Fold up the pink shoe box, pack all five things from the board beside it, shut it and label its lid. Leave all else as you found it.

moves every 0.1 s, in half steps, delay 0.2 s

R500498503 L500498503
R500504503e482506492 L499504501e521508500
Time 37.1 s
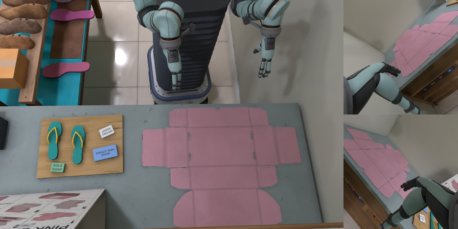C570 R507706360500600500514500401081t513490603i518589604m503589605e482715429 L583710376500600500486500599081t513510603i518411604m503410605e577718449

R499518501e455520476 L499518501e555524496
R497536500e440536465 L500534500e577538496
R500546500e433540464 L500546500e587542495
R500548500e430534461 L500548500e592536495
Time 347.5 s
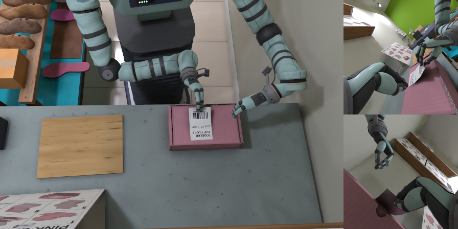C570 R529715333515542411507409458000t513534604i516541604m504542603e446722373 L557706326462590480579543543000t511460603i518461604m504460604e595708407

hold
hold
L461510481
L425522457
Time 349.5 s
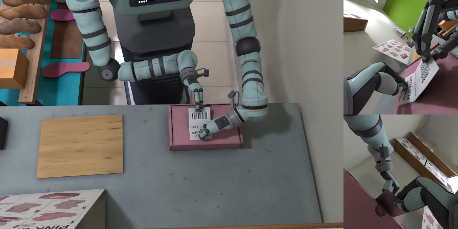C570 R529715333515542411507409458000t513533604i516542604m504542603e446722373 L532721311462590480580543543000t511460603i518461604m504460604e576714396

Rt500498500i500503500m500503500
Rt500497500i500503500m500503500
Rt500491500i500511500m500510501
R499498501t500486500i501513501m500513502
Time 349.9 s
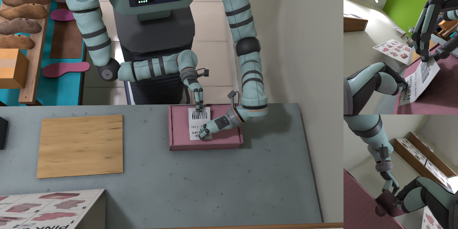C570 R529715333515542411507409458000t513531604i516543604m504544603e446722373 L532721311462590480580543543000t511460603i518461604m504460604e576714396

Rt500486500i501512501m499511502
Rt500489499m499507501
Ri501503500
Rt500497500
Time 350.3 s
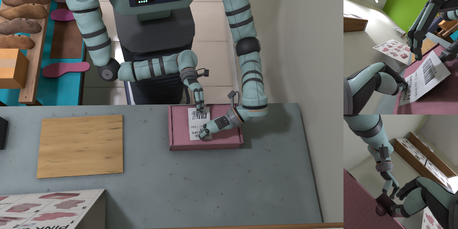C570 R529716333515542411507409458025t513519604i517556605m504556605e446722373 L532721311462590480580543543000t511460603i518461604m504460604e576714396

Rt500499500
Rt500501500
Rt499502500
Rt499503501
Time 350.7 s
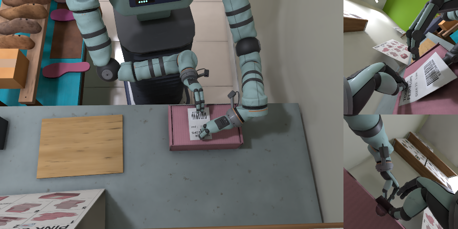C570 R529716333515542411507409458033t513513604i518559605m504559605e446722373 L532721311462590480580543543000t511460603i518461604m504460604e576714396

Rt499504501
R497496511
R496496528t500504500
R495496542e502510511
